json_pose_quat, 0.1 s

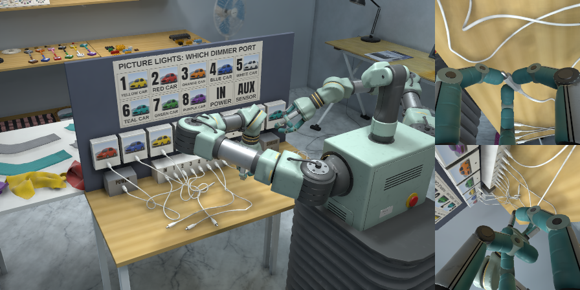R 503 -36 222, 36 73 -58, -91 14 -39, 31, tips 0 28 102, 18 11 147, -18 10 147. L 441 152 91, 9 2 -100, 99 14 9, 13, tips 0 16 132, 12 -7 132, -12 -7 132. Base. Camera -650 927 924, 76 -46 -47, -51 -86 0
{"right": {"position": [0.503, -0.036, 0.222], "rotation": [0.438, -0.640, 0.615, 0.138], "gripper": 0.031, "thumb": [0.000, 0.028, 0.102], "index": [0.018, 0.011, 0.147], "middle": [-0.018, 0.010, 0.147]}, "left": {"position": [0.441, 0.152, 0.091], "rotation": [0.028, 0.656, 0.753, 0.038], "gripper": 0.013, "thumb": [0.000, 0.016, 0.132], "index": [0.012, -0.007, 0.132], "middle": [-0.012, -0.007, 0.132]}, "base": [0.000, 0.000, 0.000]}

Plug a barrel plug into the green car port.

{"right": {"position": [0.503, -0.020, 0.220], "rotation": [0.447, -0.639, 0.608, 0.147], "gripper": 0.032, "thumb": [0.000, 0.029, 0.102], "middle": [-0.018, 0.011, 0.146]}, "left": {"position": [0.455, 0.154, 0.106], "rotation": [0.053, 0.712, 0.698, 0.055], "gripper": 0.001, "thumb": [0.000, 0.012, 0.130], "index": [0.010, -0.003, 0.130], "middle": [-0.012, -0.005, 0.131]}}
